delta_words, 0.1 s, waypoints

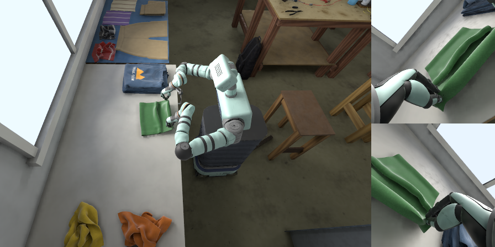R -75 1047 864, 0 100 0, -100 0 -7, 0, tips 11 34 103, 18 42 105, 5 45 104. L -33 1069 652, -2 100 0, 98 2 19, 0, tips 13 -30 105, 18 -42 105, 4 -41 105. Base. Camera 1932, 5 85 53, 100 -6 0

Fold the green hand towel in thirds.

R right 0t507531481i497478487m500489494 L left 13 up 14 near 6 cw 3 tipright 1t504463480i496524486m501512493 B500499500
